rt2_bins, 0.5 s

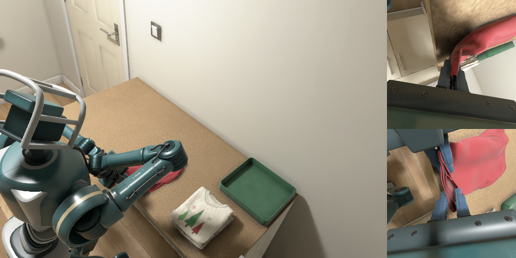R 295 -26 88, 51 -1 -86, 86 0 51, 16. L 316 21 48, 34 -77 -54, 85 0 53, 7. Base. Camera -94 -702 1097, 56 48 -67, 71 -70 9

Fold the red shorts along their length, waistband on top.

0 127 123 170 137 160 110 217 128 128 128 128 128 128 240 128 128 128
